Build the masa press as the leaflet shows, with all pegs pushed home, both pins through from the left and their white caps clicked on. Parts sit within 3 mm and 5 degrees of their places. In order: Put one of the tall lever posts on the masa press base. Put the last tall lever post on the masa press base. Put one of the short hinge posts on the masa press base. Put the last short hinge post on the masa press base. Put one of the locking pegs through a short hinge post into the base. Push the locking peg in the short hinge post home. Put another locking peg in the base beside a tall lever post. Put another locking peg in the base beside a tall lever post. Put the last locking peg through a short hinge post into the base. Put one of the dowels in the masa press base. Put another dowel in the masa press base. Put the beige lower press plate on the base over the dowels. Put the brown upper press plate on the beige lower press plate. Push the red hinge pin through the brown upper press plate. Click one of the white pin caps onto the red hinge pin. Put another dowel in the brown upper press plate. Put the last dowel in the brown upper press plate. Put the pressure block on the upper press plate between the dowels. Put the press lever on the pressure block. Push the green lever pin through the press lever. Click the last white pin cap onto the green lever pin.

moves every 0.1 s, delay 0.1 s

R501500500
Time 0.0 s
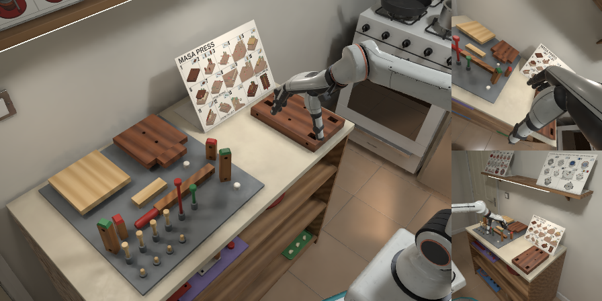C545 R555695479501600501430500571136t521485675i530648677m506649678r482650673l460647646e648626381

Ri499500500m500498500
Ri497500500m500473498r500485502l500497502
Ri494500500m501437479r501441491l502469509
Ri493500499m502424446r502417458l509424494
R500499500m503447440r503432425l510415454
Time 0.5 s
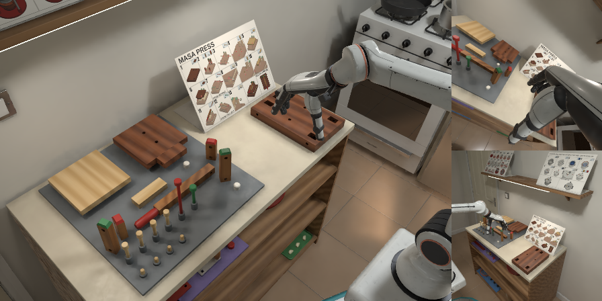C545 R555695479501600501430500571117t521484675i525648677m506598665r483605669l462625654e648626381

Rm502479458r502470436l506448436
Rm501496485l501487452
Rm500498491r501500492l500500482
R501500500m500500494r501500497l501500497
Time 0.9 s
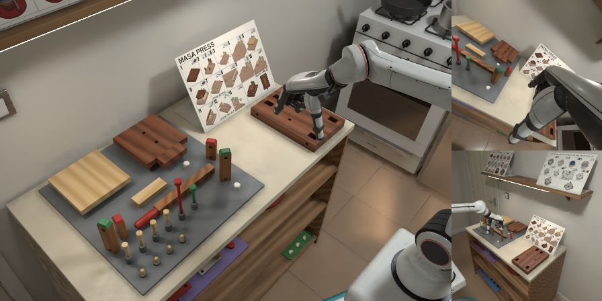C545 R555695479501600501430500571097t521484675i522643678m509562612r485557596l469554590e648626381

Rm500500495l501500497 B505501500
Rl501500497 B518504500
Rl501500497 B533509500
Rl501501498 B544512501
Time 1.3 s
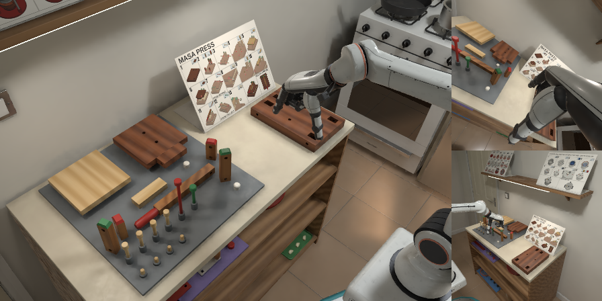C545 R552695481500600501430500571097t521484675i522643678m509562606r486557594l470554587e642626384

Rl500501499 B547512501
Rl500501499 B541510500
B528507500
B512503500
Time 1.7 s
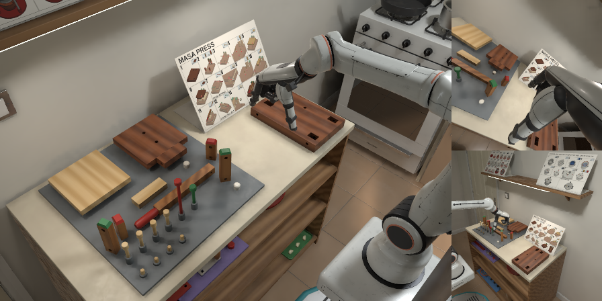C545 R534696492501600500430501571097t521484675i522643678m509562606r486557594l470555585e626626394

hold
hold
hold
hold
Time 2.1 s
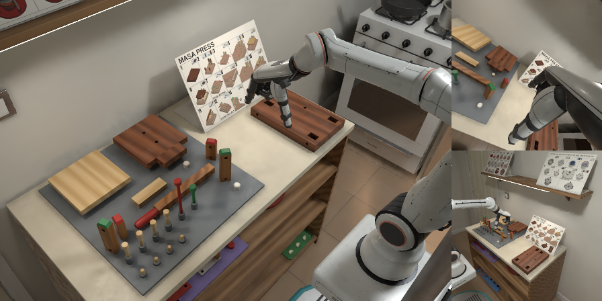C545 R533695492501600501430500571097t521484675i522643678m509562605r486557594l470555585e626626394

hold
hold
R498501499500497500500t500503501i500499500
R495504499500494500500t500508501i500494500
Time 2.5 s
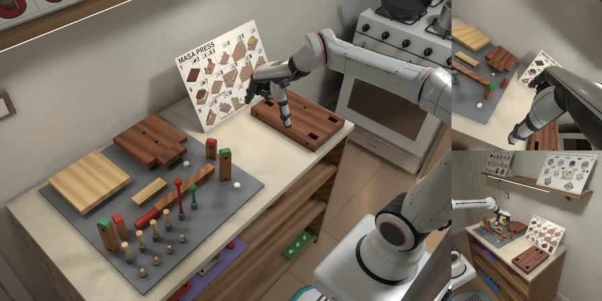C545 R533696492501600501428500570096t521485675i522642678m509562605r486557594l470555585e626626394

R491506498500491500500t500511501i500491499
R488507497500488500500t500512500i500492499
R486509495500485501500t500512500i500491499
R485510495500484501500t500513500i500488500
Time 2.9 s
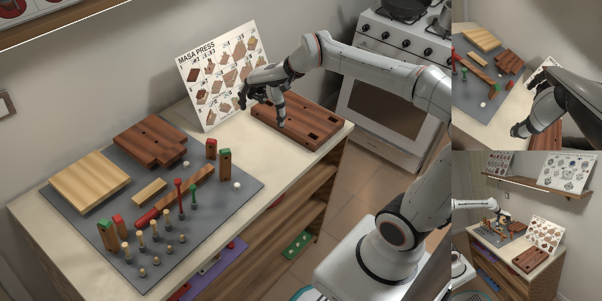C545 R528699491502600501417501556074t522500676i522630678m509562605r486557594l470555585e623626398

R485510495500484501500t500513500i500487500
R484509495499484501500t500512500i500487500
R485509495499484501500t500511500i500488500
R485509495499484501500t500510500i500495500
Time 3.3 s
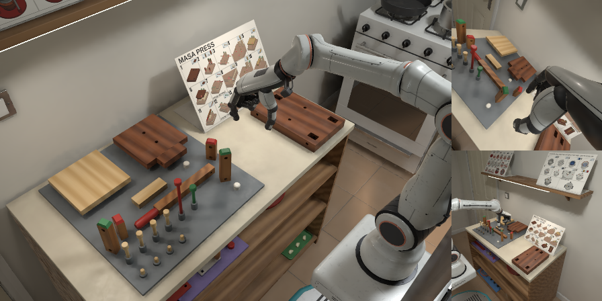C545 R521703489501600501406501534050t522516677i522613678m509562605r486557594l470555585e618625404

R484510495500484501500t500499500
R484510495500485501500t500506500i500492500m500500498r500501498l500500498
R484510495499485501500t500501500i500498500m500499500r499500500l500500499
R484510496499484501500t500505500m500500501
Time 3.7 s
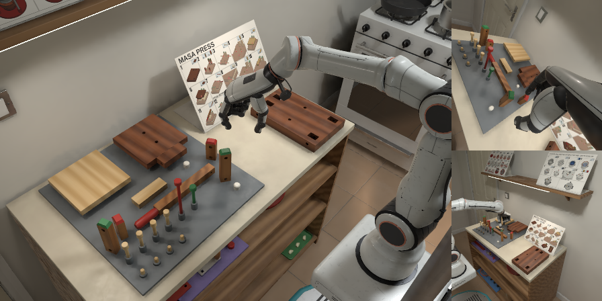C545 R514708487501600502401501511041t522522677i522606678m509562604r486557593l470555584e612625411

R484510497500484501500m500500501r500500501l500500501
R485510496500484501500i499501500
R486509495499485500500
R488508496499487500500
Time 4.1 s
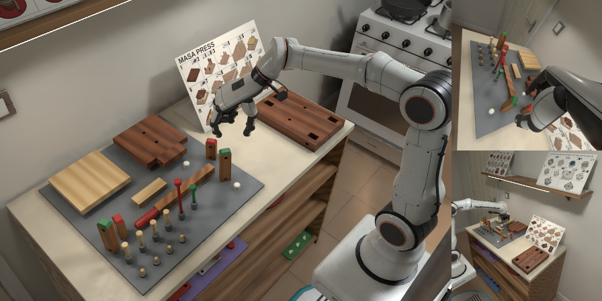C545 R507712485501600502401501487041t522523677i521609678m509562606r486557594l469555585e605627419

R491506497499490501500
R494504497500493501500
R497502498
R500501499500499500500
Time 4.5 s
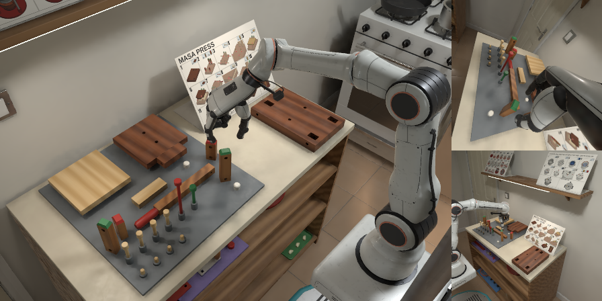C545 R503715484500600502403501476041t522523677i521609678m509562605r486557594l469555585e601628422

hold
hold
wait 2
R502498500
hold
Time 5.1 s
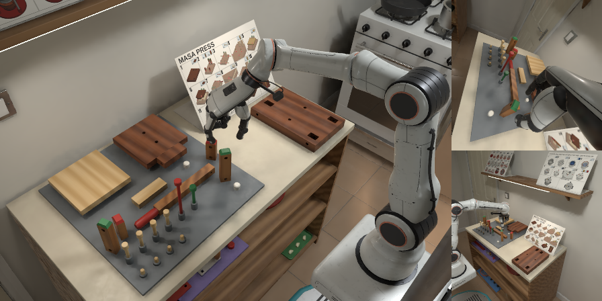C545 R503715484500600501403501475041t522523677i521609678m509562605r486557594l469555585e601628422

R502498499
hold
hold
hold
R501503499
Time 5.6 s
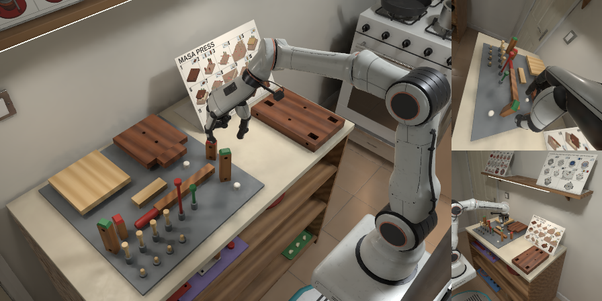C545 R504714484500600502403501476041t522523677i521609678m509562605r486557594l469555585e602628422

R500508498
R499513496
R498516495
R498519496500501501500
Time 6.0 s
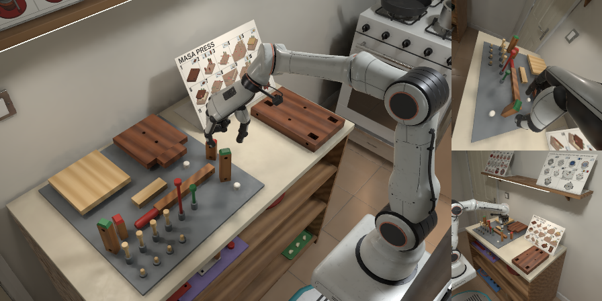C545 R503720483500600501403501476041t522523677i521609678m509562605r486557594l469555585e601628423

R499521497
R500520498
R500518499
R501514499500500500500
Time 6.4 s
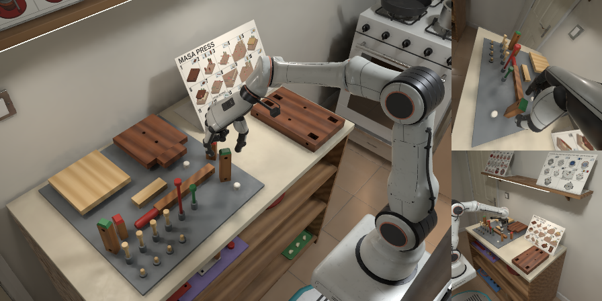C545 R502729482500600501403500476041t522523677i521609678m509562605r486557594l469555585e599629424

R501510499
R501505499
hold
R502499500
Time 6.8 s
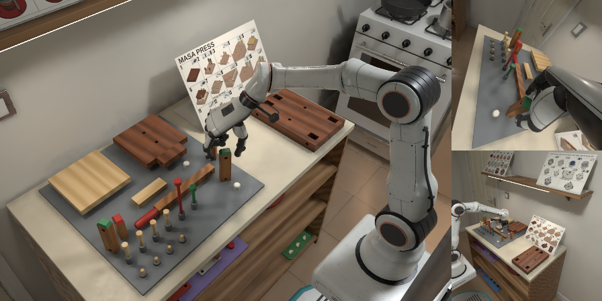C545 R502732482500600501403500476041t522523677i521609678m509562605r486557594l469555585e598629425

hold
Rt499503500i500497500
R501499501t499506500i500495500
Ri500495500
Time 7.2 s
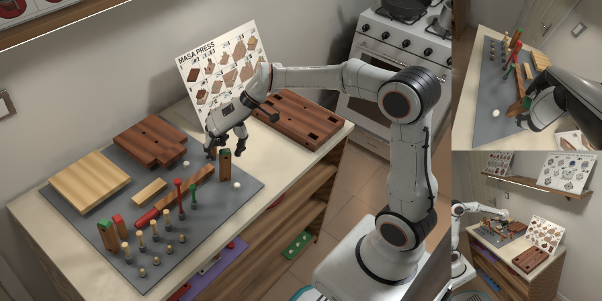C545 R502732482500600501403500476037t521526677i521607678m509562605r486557594l469555585e598629425

Rt500505500i500495500
Rt500505500i500495500
Ri500495500
Rt501504500i500495500
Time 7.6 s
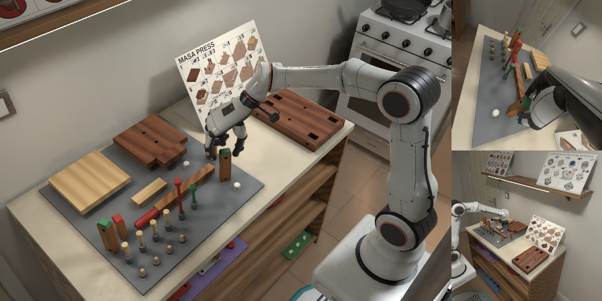C545 R502732482500600501403500476028t521532677i522601678m509562605r486557594l469555585e598630425

Rt501504500i500495500
Rt501504500i500495500
Rt500504500i500495500
Rt500504500i500495500
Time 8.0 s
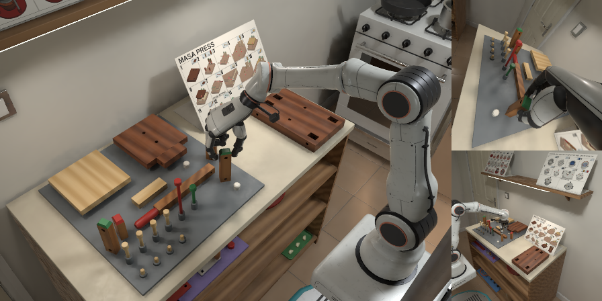C545 R502732482500600501403500476020t522537677i522596678m509562605r486557594l469555585e598630425

Rt500504500i500495500
Rt500505500i500495500
Rt500504499i500495499
Rt501513496i502486496m500500496r500500497l501501497
R501498500t502522493i503478492r500500496l501501496
R502491500t502525493i503476492m500500495r500500496
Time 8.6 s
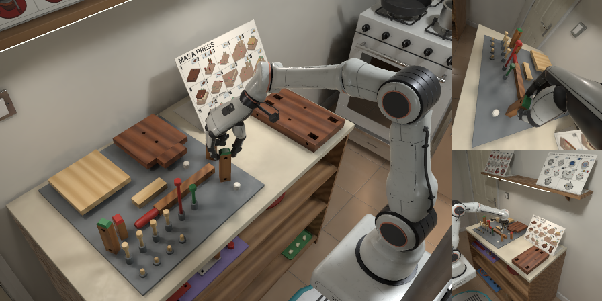C545 R502732482500600501403500476016t522540676i522592678m509562603r486557592l470556583e598630425

R502481500t502525493m500500495r500500496l501501496
R502470500r500500496
R503462501500501500500m500500496r500500496l501501497
R506461508500503500500m500500496r500501496l500501497
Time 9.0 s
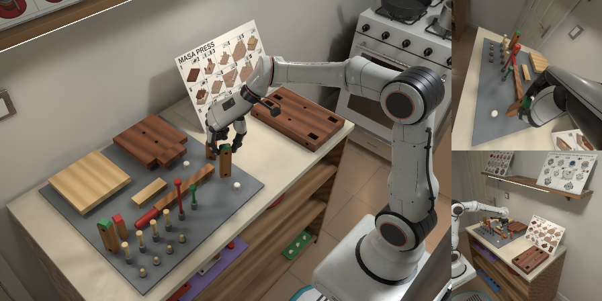C545 R503723482500600501403500477015t522540676i522591678m509562598r486557587l470557578e601628422

R509468515500505500500
R513479527500508500500m500500496r499501496l500501497
R518489537500511500500m500500496r499501496l500501497
R521496542499513500500
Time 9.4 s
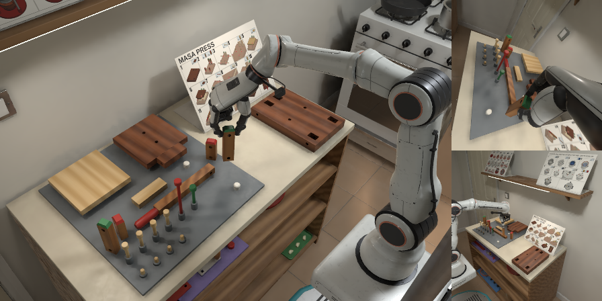C545 R507711491500600502401500486015t522540676i521591678m509562593r486558582l470558574e603628423

R522498545500514500500m500501497r500502498l500501498
R522498545501514500500
R523499545501514500500
R523499545501514500500m500501500r499502499
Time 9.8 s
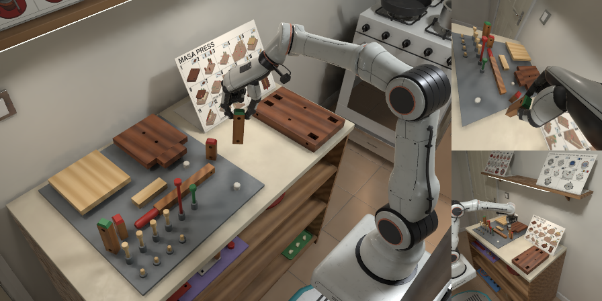C545 R516710511500600501400500507016t522540676i521591678m509563589r486560580l469560572e603629428

R522499544501514500500
R523498545501514500500
R523498544501513500500
R523498545501514500500
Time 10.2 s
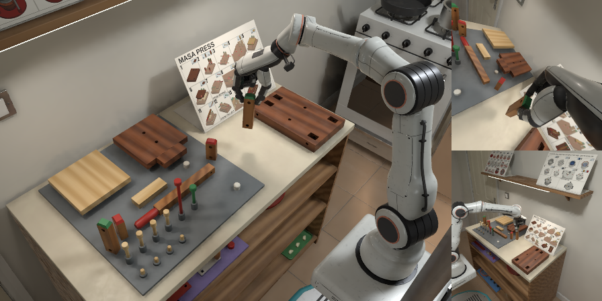C545 R525710530499600500404500527016t522540676i521591678m509564589r485561579l469560572e603632436

R522499544502514500500
R523499545502514500500
R524500546501514500500
R523500545501514500500
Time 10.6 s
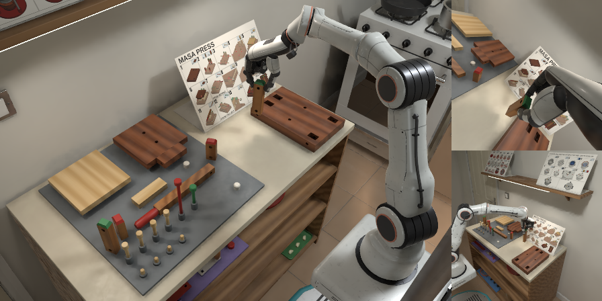C545 R535710550499600500412499547016t522540676i521591678m509564589r485561579l469560572e603636445

R522500544502514499500
R521501541502513499500
R519506537502512500500
R515514528502509500500
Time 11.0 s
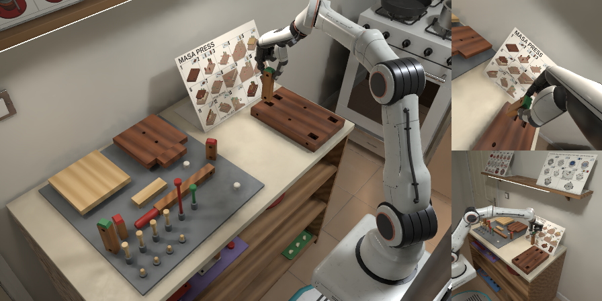C545 R544711569500600500423500563016t522540676i521591678m509564589r485561579l469560572e603642455

R510520519502506500500
R504522509
R501519501501501500500
R500511498t501525493
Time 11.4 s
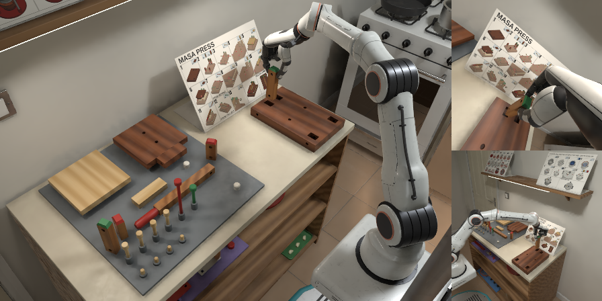C545 R548720576500600500428500569016t522540676i521591678m509564589r485561579l469560572e603644458

hold
hold
hold
hold
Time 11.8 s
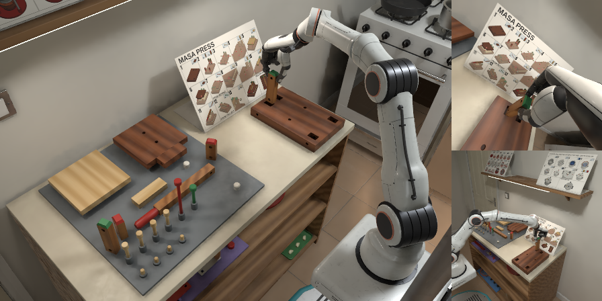C545 R548722576500600501428499569016t521540676i521591678m509564589r485561579l469560572e603644458

hold
R499498498
hold
hold
hold
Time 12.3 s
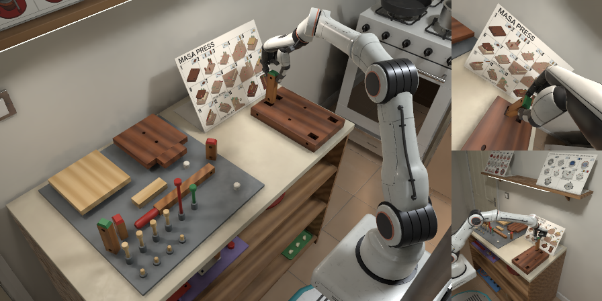C545 R547722576500600501428499569016t521540676i521591678m509564589r485561579l469560572e603644458

R499500499
R499501499500501500500
R499502499
R499502499
R498502499500501500500
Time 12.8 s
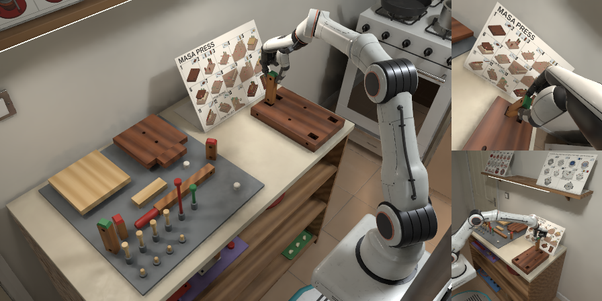C545 R547723576500600501429499570016t521540676i521591678m509564589r485561579l469560572e602644458

R497502499
R498501500500501499500
R499501500
R500500499500500500500
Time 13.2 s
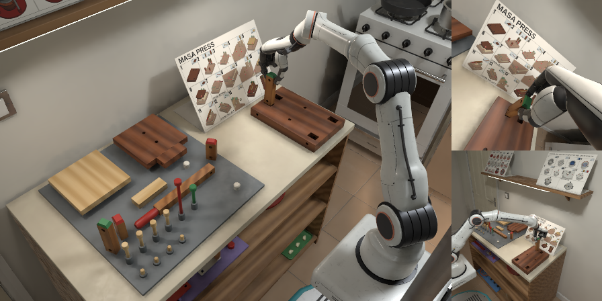C545 R546724576501600500430500571016t521540676i521591678m509564589r485561579l469560572e602645459

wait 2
R500498499
hold
R501499499
R502500500
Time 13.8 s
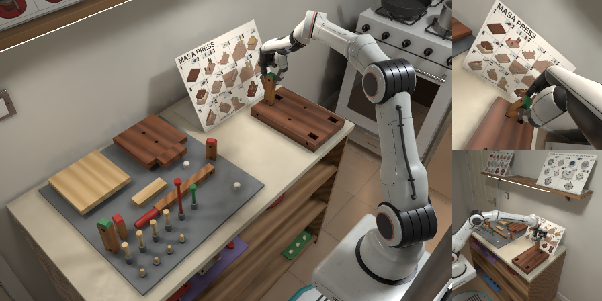C545 R546724576501600500429500571016t521540676i521591678m509564589r485561579l469560572e602645459

R502501500499500501500
R501502500
R501503499
R501503499
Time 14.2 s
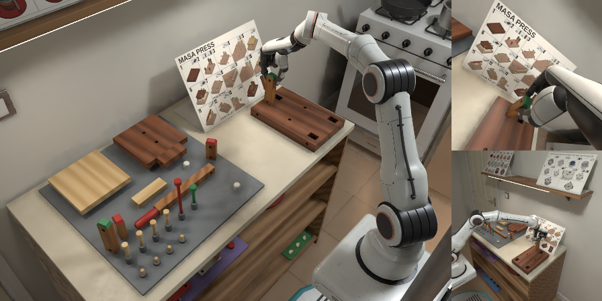C545 R546726577500600499429500571016t521540676i521591678m509564589r485561579l469560572e602646460

R501503499
R501502499
R500501498
R500500499
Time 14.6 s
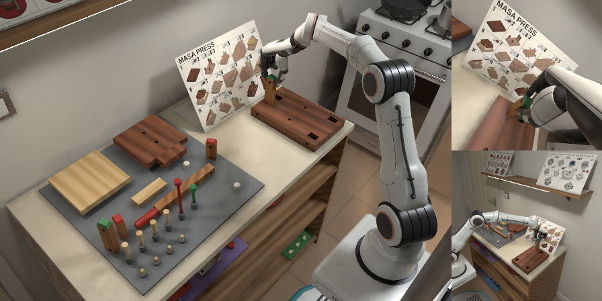C545 R547727577500600499429500571016t521540676i521591678m509564589r485561579l469560572e602646460

hold
R500499499
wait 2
R500500499
R500501499
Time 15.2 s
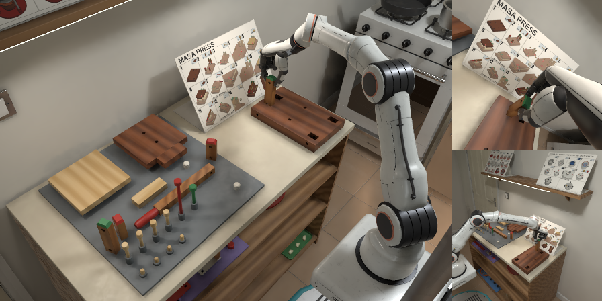C545 R546728577500600499429500571016t521540676i521591678m509564589r485561579l469560572e602646460

R500503498
R500504498
R500505498
R500506498
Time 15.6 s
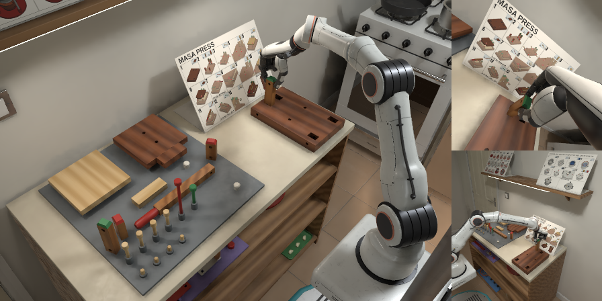C545 R546730577500600499429500571016t521540676i521591678m509564589r485561579l469560572e602646460

R500506498
R501505499
R501503499
R501501498t503525492
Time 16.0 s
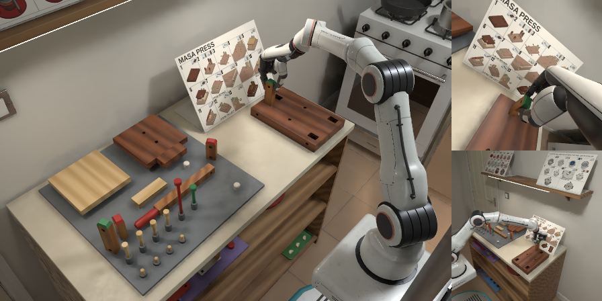C545 R546732576500600499429500571016t521540676i521591678m509564589r485561579l469560572e602646460

R500502498
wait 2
Rt502519495i503483495
Rt501506499i501494499
Rt500499500i500501500
Rt500499500i500501500
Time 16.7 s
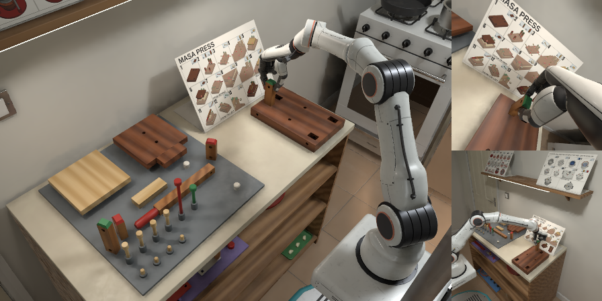C545 R546732576500600500429500571017t521540676i522592678m509564589r485561579l469560572e601646460

Rt500499500i500502500
Rt500498500i500502500
Rt500495500i500505500m500499502r500499502l500499502
Rt501489500i500511500m500501505
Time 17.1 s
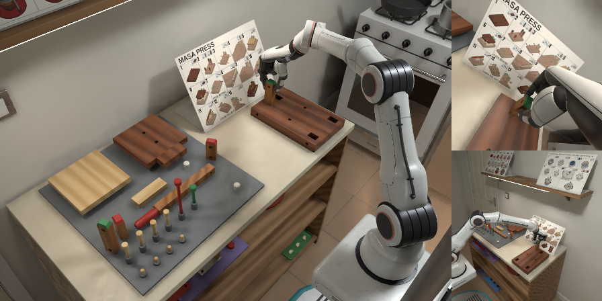C545 R546733576500600499429500571021t521537676i521595678m509564589r485561579l469560572e601646460

Rt501488500i500512500m500499508r500497508l501497507
Rm500500508r500498505l502496506
Rm500500508r501496506l501498507
Rt500499500m500499507r501497505l501499505
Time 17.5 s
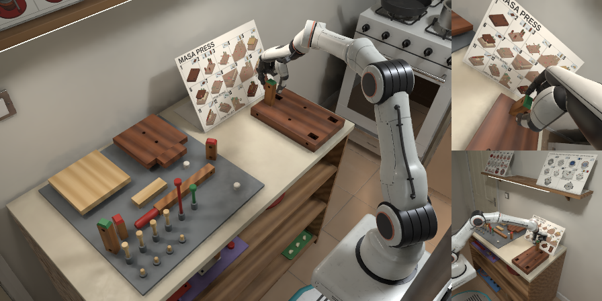C545 R546733576500600499429500571039t521525676i521608678m509563598r486558586l470556579e601646460

Rm500499506l500501504
Rr500500503l500500503
R501497499r499501502
R500490499
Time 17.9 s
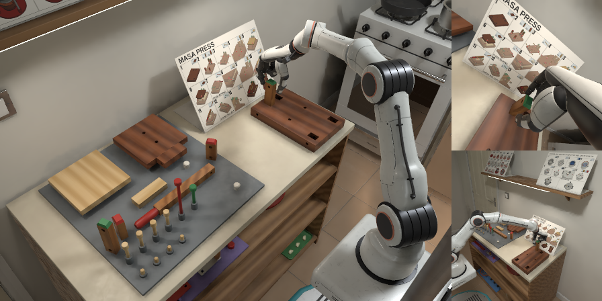C545 R546733576500600499429500571039t521525676i521608678m509562605r486555592l469556584e602646460

R500481500r500501502
R499469498l501500500
R498462495r500501501
R493464487500499499500
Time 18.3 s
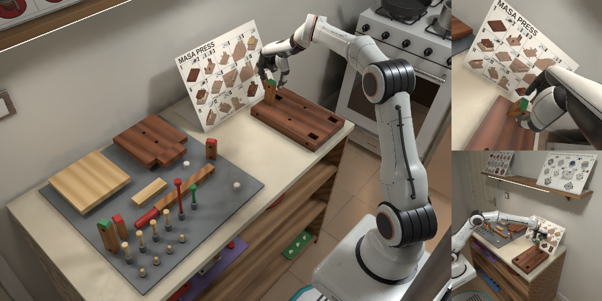C545 R546723576499600500429500571039t521525676i521608678m509562605r486556594l470555585e602644458

R486472478500498499500
R478481467500498500500
R473489460500497500500
R471493456500497500500
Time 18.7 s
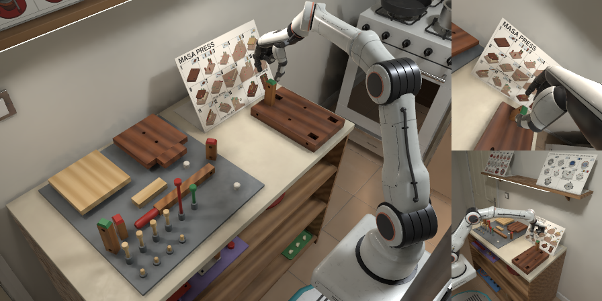C545 R539713565500600500428500569039t521525676i521608678m509562605r486557594l470556585e601638448

R472494456500497499500
R472493456499497499500
R471493457499497500500
R471493457500497500500
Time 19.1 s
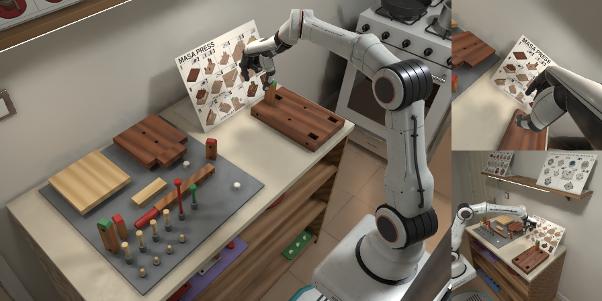C545 R526710546501600501425500566039t521525676i521608678m509562605r486557594l470556585e601632436

R472493457500497500500
R472493457499497500500
R470494457499497500500
R468494456499497500500
